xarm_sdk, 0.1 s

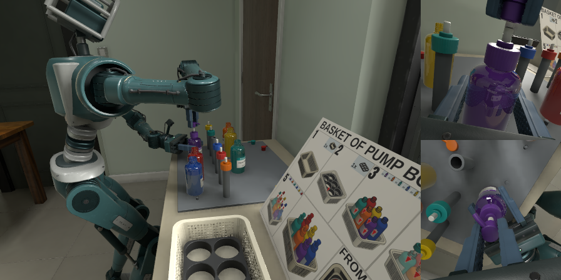R 335 -217 985, 0 0 -100, -97 -22 0, 19. L 339 -227 895, 51 -86 0, -86 -51 0, 53. Base. Camera -114 -1010 1241, 52 78 -34, 82 -57 -4
right.set_servo_cartesian([334.8, -217.3, 985.4, 179.9, -0.2, -77.0])
right.set_gripper_position(144)
left.set_servo_cartesian([339.2, -227.3, 895.3, -86.8, -89.9, -152.4])
left.set_gripper_position(409)
base.move(0.0, 0.0, 0.0)

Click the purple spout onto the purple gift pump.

right.set_servo_cartesian([334.8, -217.5, 985.7, 179.9, -0.2, -77.0])
right.set_gripper_position(1)
left.set_servo_cartesian([339.3, -227.2, 895.3, -50.3, -89.9, -188.8])
left.set_gripper_position(333)
